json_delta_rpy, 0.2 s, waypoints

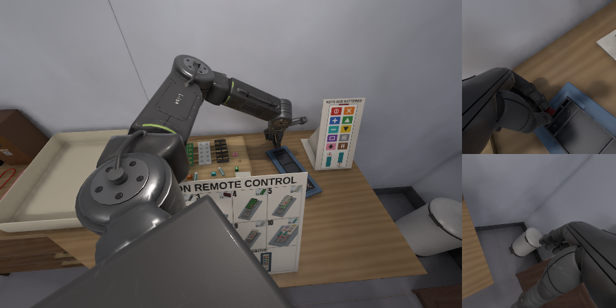R 505 -161 380, 0 0 -100, 100 0 0, 81, tips 13 -10 103, 18 89 104, 3 89 105, -11 90 102, -24 88 86. L 563 357 53, -1 -33 -94, -48 -83 30, 0, tips 13 -34 104, 20 -46 105, 5 -46 105, -9 -36 47, -18 -35 43. Base. Head 53 49. Camera 101 62 599, 39 52 -76, 80 -61 0

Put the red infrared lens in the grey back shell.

{"right": {"position": {"x": 0.1, "y": 0.1, "z": -0.1}}, "left": {"position": {"x": 6.1, "y": -2.0, "z": -2.8}, "rotation": {"roll": -1.1, "pitch": 0.3, "yaw": 7.5}, "thumb": {"thumb_x": 1.7, "thumb_y": -11.1, "thumb_z": -4.1}, "index": {"index_x": -1.4, "index_y": 6.7, "index_z": -2.7}, "middle": {"middle_x": -0.5, "middle_y": 5.8, "middle_z": -2.8}, "ring": {"ring_x": -0.3, "ring_y": 0.5, "ring_z": -0.4}, "little": {"little_x": 0.3, "little_y": 0.0, "little_z": -0.1}}, "base": {"forward": 0.0, "left": 0.3, "turn_left": 0.0}}
